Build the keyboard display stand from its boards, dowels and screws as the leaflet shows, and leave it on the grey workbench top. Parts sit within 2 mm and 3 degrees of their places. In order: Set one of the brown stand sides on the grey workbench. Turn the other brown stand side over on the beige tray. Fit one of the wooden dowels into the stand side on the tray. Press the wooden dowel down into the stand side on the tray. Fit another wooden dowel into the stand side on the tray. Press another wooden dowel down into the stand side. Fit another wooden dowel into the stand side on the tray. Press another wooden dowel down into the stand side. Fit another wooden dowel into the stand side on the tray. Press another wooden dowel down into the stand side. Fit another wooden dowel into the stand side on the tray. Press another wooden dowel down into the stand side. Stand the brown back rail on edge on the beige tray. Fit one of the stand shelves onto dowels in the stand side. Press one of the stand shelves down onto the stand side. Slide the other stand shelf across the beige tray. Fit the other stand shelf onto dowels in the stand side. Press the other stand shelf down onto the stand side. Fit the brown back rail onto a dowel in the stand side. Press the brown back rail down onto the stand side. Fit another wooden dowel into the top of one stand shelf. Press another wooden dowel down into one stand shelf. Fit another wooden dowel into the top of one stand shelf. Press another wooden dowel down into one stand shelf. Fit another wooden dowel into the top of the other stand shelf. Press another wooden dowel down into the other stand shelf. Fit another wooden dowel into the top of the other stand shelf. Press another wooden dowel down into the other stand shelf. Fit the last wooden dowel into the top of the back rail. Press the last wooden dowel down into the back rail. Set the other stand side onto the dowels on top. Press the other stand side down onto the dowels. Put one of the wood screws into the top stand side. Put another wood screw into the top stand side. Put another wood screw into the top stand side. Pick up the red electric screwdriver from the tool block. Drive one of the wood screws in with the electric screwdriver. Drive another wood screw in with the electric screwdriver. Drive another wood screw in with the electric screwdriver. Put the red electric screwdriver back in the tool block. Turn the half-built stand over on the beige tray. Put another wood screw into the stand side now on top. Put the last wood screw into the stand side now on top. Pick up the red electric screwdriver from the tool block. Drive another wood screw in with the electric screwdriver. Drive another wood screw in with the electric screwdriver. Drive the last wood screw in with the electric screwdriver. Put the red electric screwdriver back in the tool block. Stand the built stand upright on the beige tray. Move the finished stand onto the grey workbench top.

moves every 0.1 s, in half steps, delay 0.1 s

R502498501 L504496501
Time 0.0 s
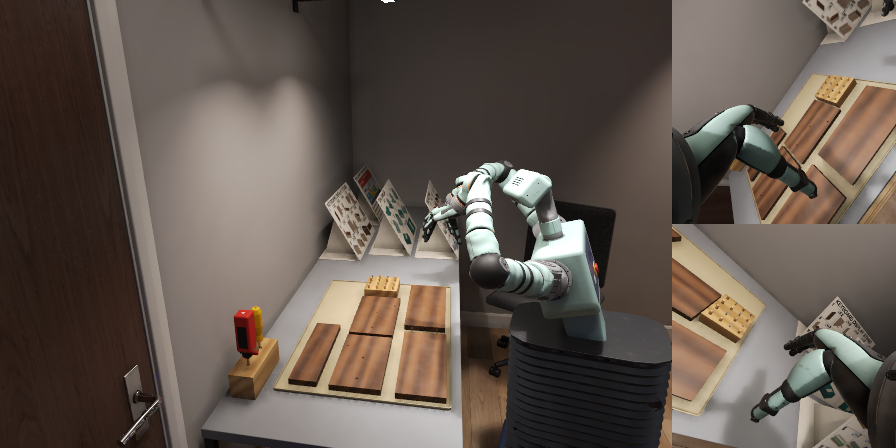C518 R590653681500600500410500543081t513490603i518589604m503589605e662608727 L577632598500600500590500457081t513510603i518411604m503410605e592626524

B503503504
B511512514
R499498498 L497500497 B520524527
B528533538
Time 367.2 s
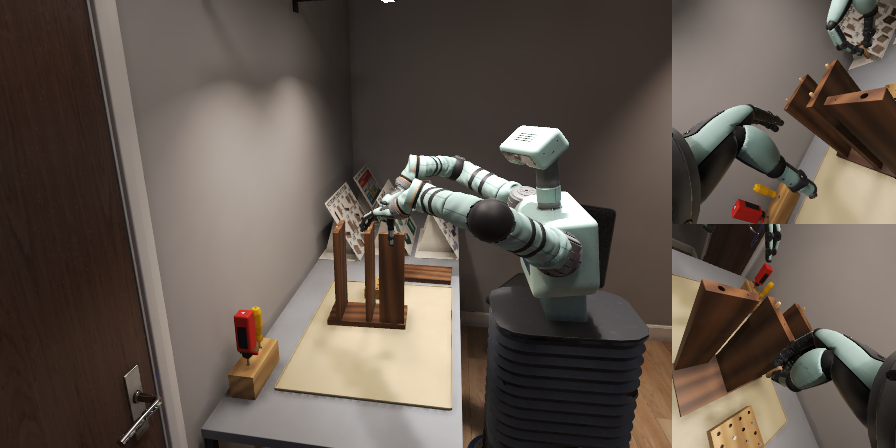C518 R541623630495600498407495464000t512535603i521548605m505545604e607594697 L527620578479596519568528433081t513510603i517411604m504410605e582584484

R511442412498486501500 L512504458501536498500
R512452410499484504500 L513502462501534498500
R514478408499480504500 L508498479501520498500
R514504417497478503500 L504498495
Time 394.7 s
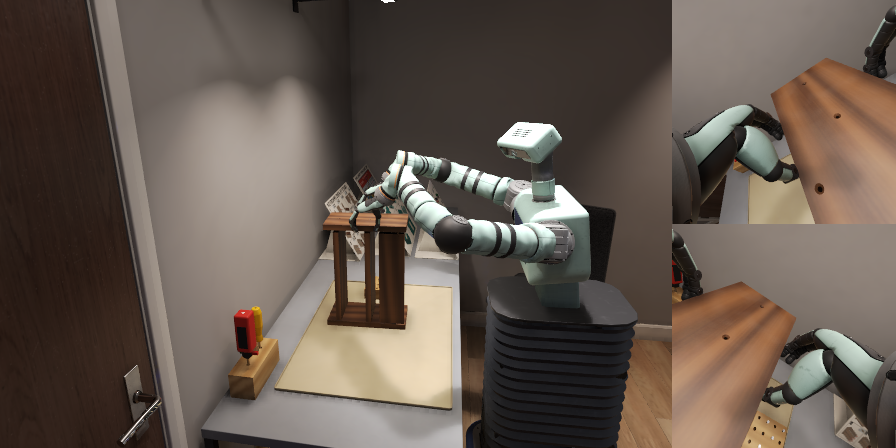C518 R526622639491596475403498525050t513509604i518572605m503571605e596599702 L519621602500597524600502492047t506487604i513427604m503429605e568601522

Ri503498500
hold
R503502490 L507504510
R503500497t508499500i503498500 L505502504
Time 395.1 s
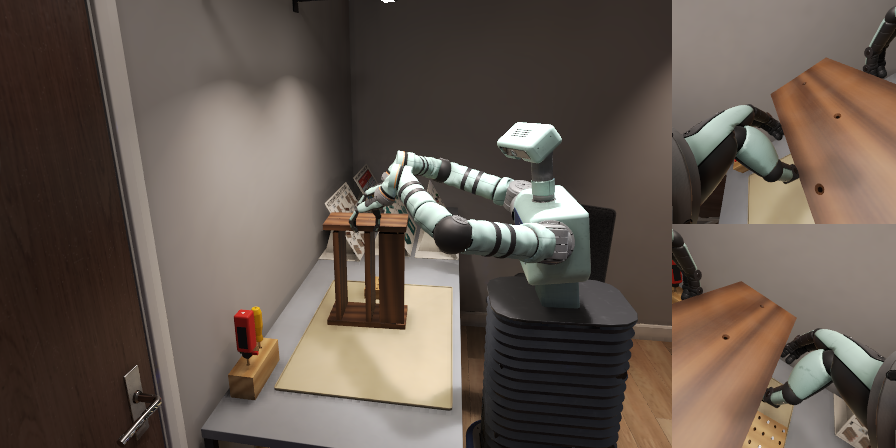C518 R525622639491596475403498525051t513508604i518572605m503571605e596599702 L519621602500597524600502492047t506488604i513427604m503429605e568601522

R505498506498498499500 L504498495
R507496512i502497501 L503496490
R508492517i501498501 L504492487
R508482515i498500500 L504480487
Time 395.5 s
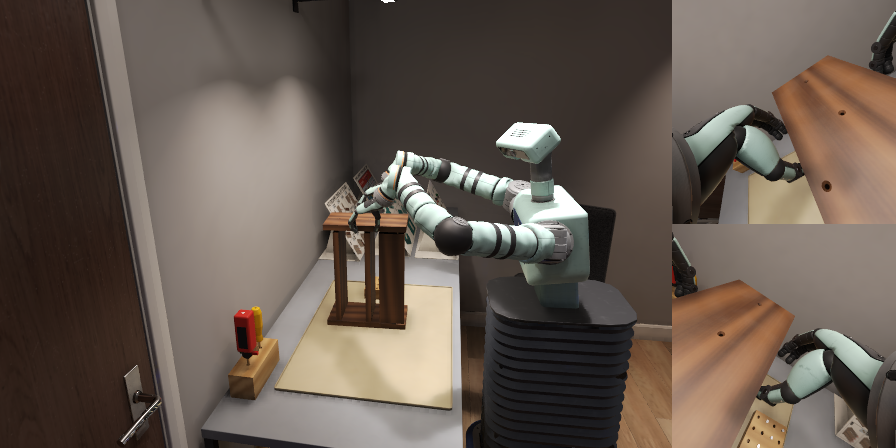C518 R526622641492596474403498524050t520507605i521569606m503571605e597599705 L519621600501597525600502491047t512490604i518430605m504430605e569601520

R507470512t495500500i497501500 L503470488t500502500i500499500
R505452510t493501500 L501452490i500499500
R504440507 L500440492t500502500
R503458505 L503458497
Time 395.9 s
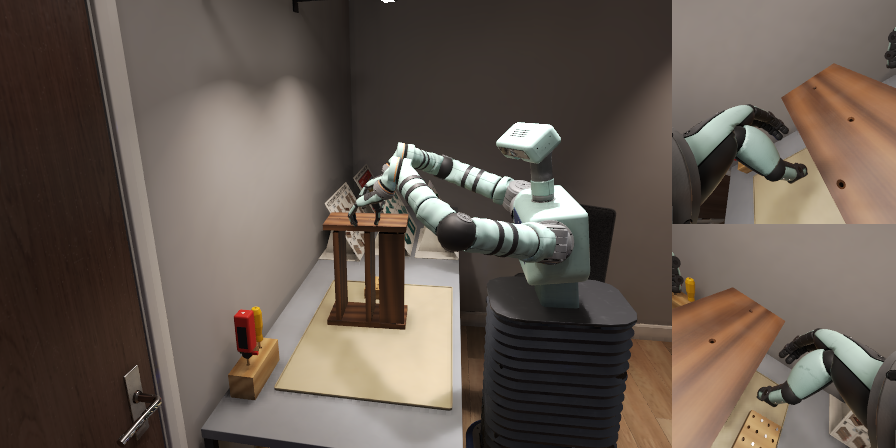C518 R526612644492596474403498524050t514508605i518571606m503571605e599595704 L519612598501597525600502491049t512491604i518429605m504430605e570596520

L504484501
Rt499500500
hold
hold
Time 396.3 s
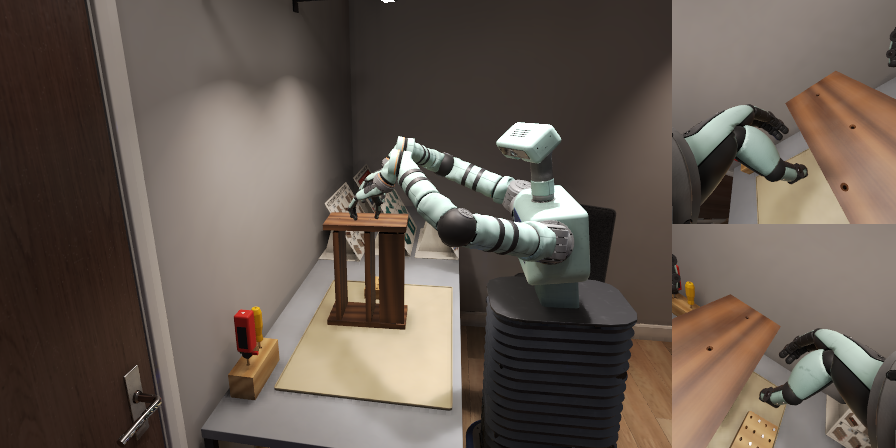C518 R526611644492596474403498524050t513508604i518571606m503571605e599594704 L519610598501597525600502491050t512492604i518429605m504430605e570596521

R504496499
hold
R506496502 L504496501
hold
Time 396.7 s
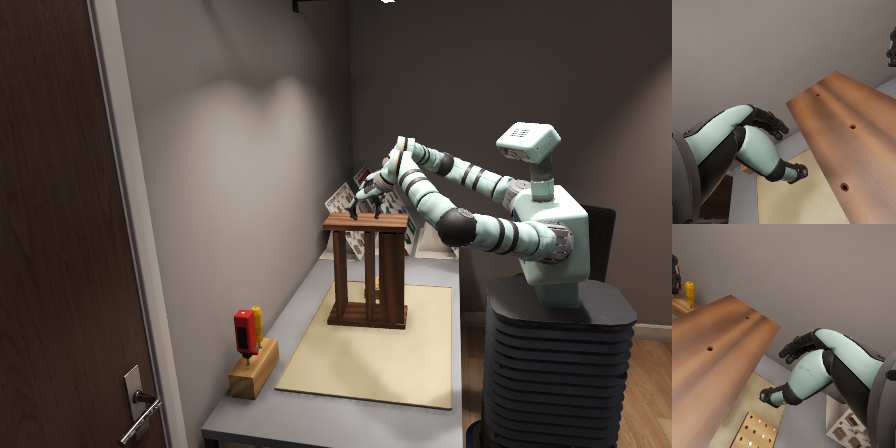C518 R527611644492596474403498524050t513508604i518571606m503571605e599594704 L519610598501597525600502491050t512492604i518429605m504430605e570596521

hold
hold
Lt504498501i500497500m500499500
Lt524486500i501486499m500492501
Lt542466489i502469491m500470499
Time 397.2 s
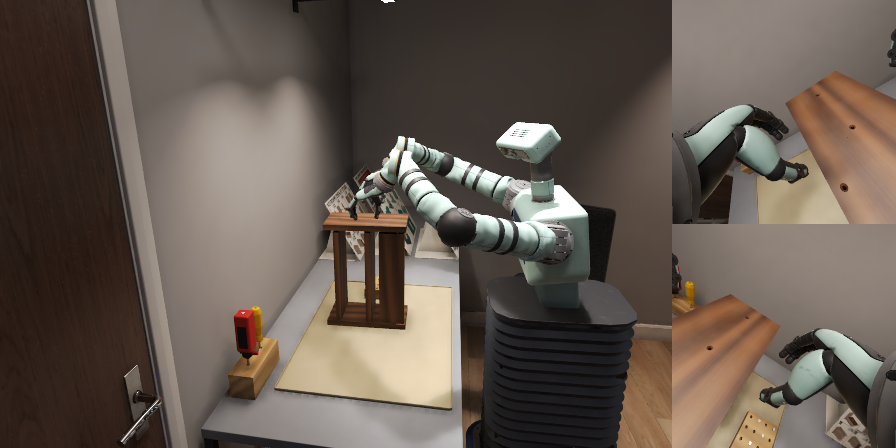C518 R527611644492596474403498524050t513508604i518571606m503571605e599594704 L519610598501597525600502491050t515491605i518427605m504429605e570596521

Lt542448474i504461483m500457493
Lt519439462i504465478m500458485
Lt494450465i502481486
Lt486470480i501492492m500488490
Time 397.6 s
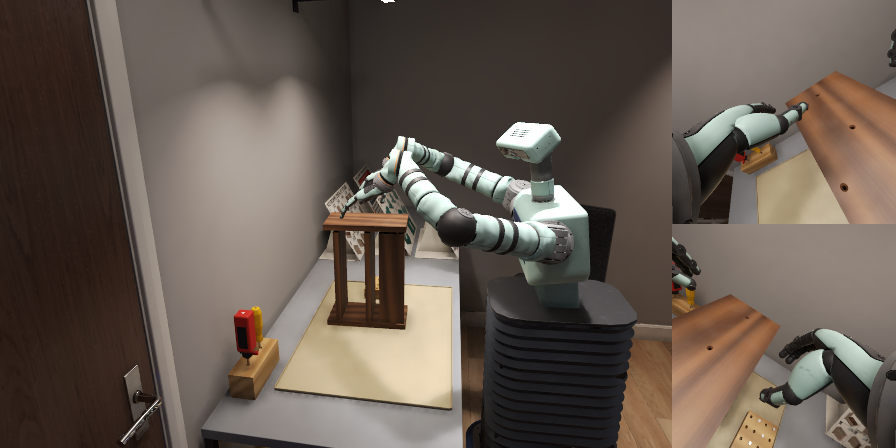C518 R527611644492596474403498524050t513508604i518571606m503571605e599594704 L519610598501597525600502491037t563434576i522385587m504383597e570595521

Lt490489494i500503502m500497497
Lt497503505i499538517m500515509
Lt497514514i496573502m500563512
Lt488523518i495575468m501586481
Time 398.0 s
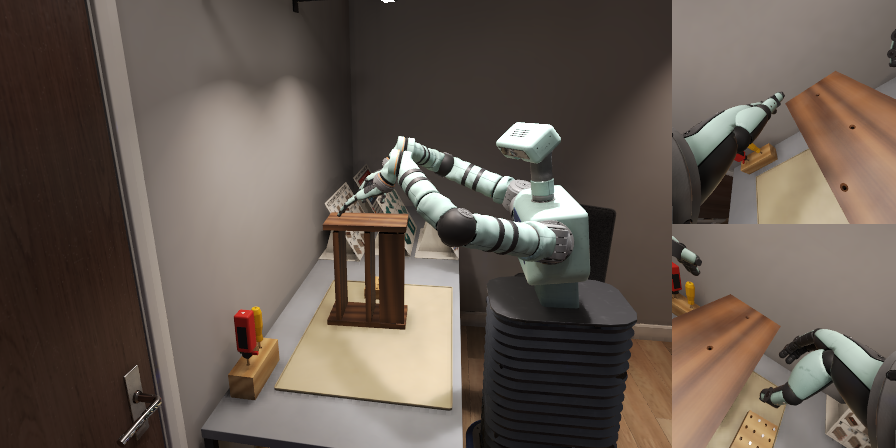C518 R527611644492596474403498524050t513508604i518571606m503571605e599594704 L519610598501597525600502491000t551420570i520420600m504399603e570596521

Lt480524516i497545454m501568453
Lt481516509m501530452
Lt488512505
Lt490511504i499501496
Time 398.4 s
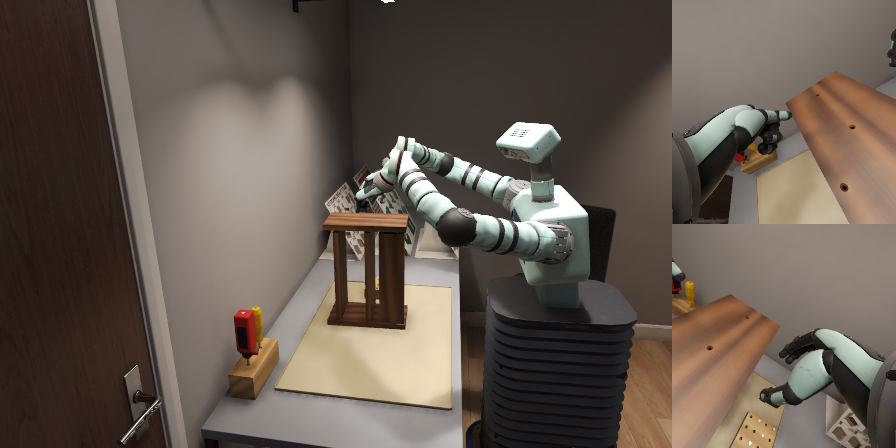C518 R527611644492596474403498524050t513508604i518571606m503571605e599594704 L519610598501597525600502491000t539433583i518464557m505466558e570596521

Lt491511502m500500497
Rt504502501i500503500 Lt495508498i499501498
Rt525515499i501515498m500509501
Rt543535488i503531490m500530499 Lt498506501
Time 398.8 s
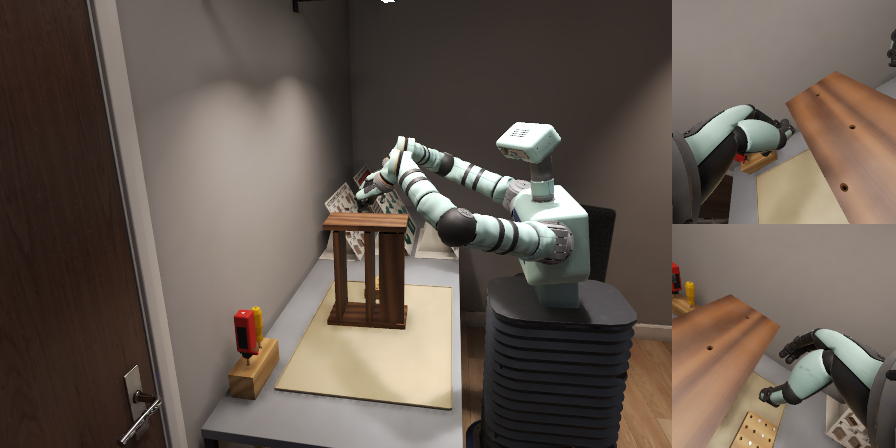C518 R527611644492596474403498524050t515509605i518572606m503571605e599594704 L519610598501597525600502491000t531441586i517465554m505467554e570596521

Rt542553473i504539482m500542492 Lt499503500
Rt517561462i503530483m500541484 Lt499503500
Rt491551466m500529482 Lt499501500
Rt484530480i501508493 Lt499500499
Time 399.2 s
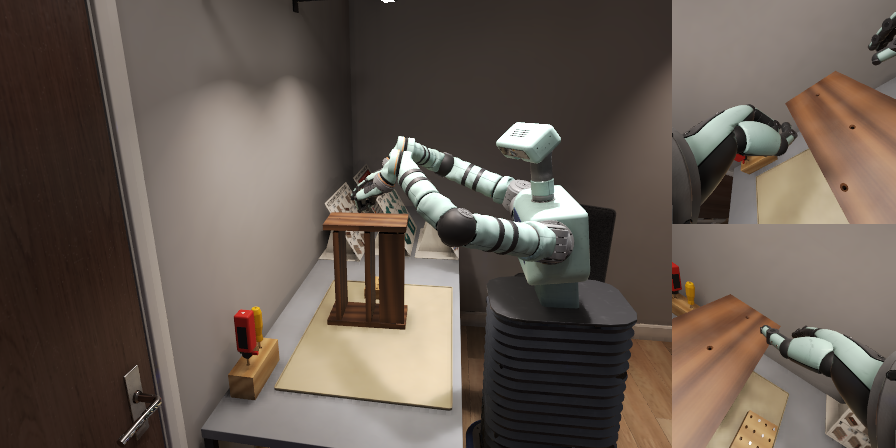C518 R527611644492596474403498524030t560575570i522614588m503621593e599594704 L519610598501597525600502491000t530445586i517465553m505467553e570596521

Rt490512492i500498501m500505496
Rt499497505i499468514m500480513
Rt498486514i496429502m501433514
Rt490477519i496426467m501411481
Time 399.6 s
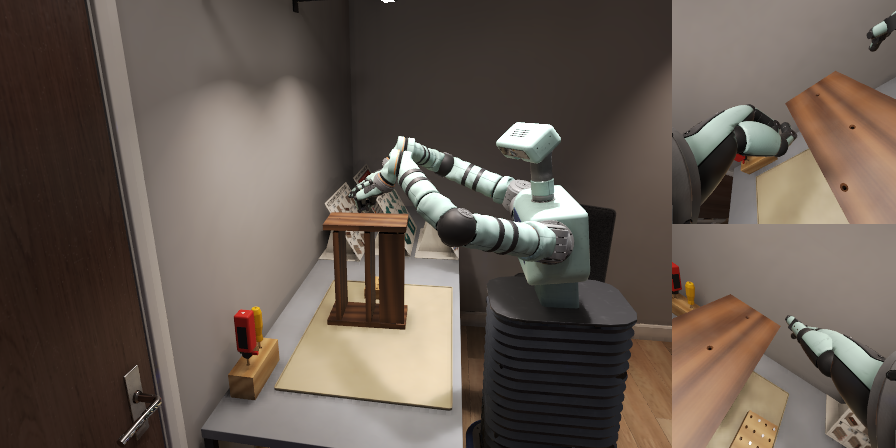C518 R527611644492596474403498524000t550581569i520582600m503601603e599594704 L519610598501597525600502491000t529445585i517465553m505467553e570596521

Rt481474517i497453454m501432452
Rt482482509
Rt489489505
Rt495496501m500500493
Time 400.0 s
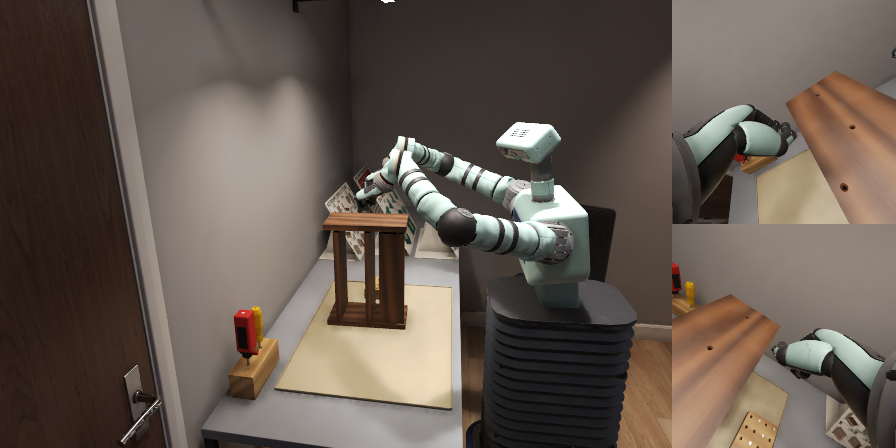C518 R527611644492596474403498524000t531559585i517535555m504533558e599594704 L519610598501597525600502491000t529445585i517465553m505467553e570596521

Rt499497501i500501499m500501497
R493496496503494505500 L496496507498506506500
R476492489507484510500t500499500 L480492519496516513500
R463486485513476514500 L469488528495524517500
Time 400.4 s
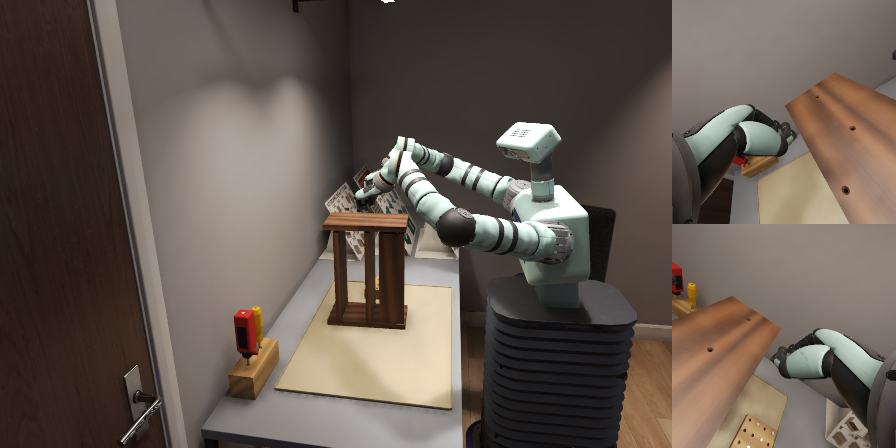C518 R525610643490596475402495521000t529555586i517536554m504534554e599594704 L517610599499597524599505487000t529445585i517465553m505467553e570596521

R456482481512474516500 L466484532494528519500
R456480481511476518500 L466482532496528520500
R457480481513476518500 L466482530496528520500
R460484480513474518500 L469486528496526522500
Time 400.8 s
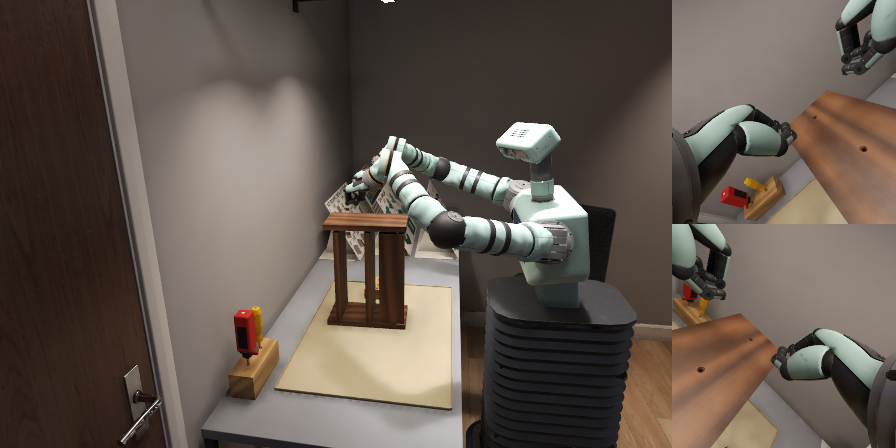C518 R515607639483597482401483501000t529555586i517536554m504534554e594597698 L509607606490597521593517466000t529445585i517465553m505467553e566599527

R464490481511474518500 L471492527496526522500
R467502484511474518500 L474502524496528520500
R472516488513474518500 L479516521494528519500
R480526490510478515500 L485526516495522517500
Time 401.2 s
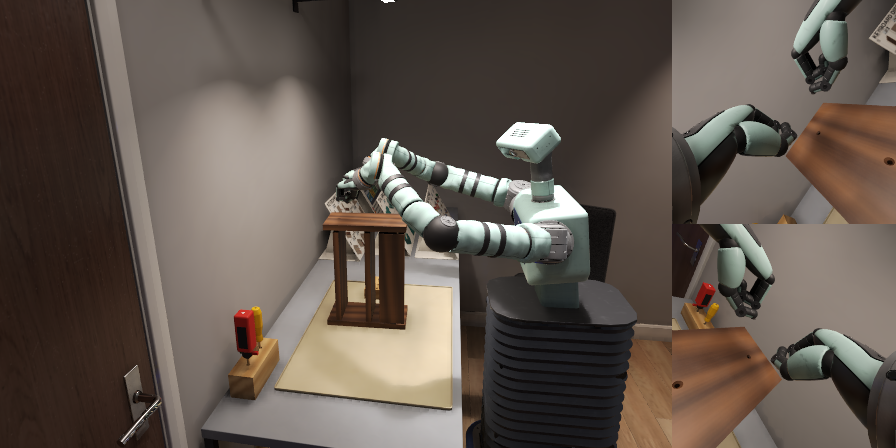C518 R505608635473596488407471476000t529555586i517536554m504534554e590602691 L501607612479596520578529444000t529445585i517465553m505467553e563605533

R491534495505486510500 L491534508499514512500
R499538498503492505500 L499538504500508506500
R502538499 L504538501
R504528501499500502500 L504528501
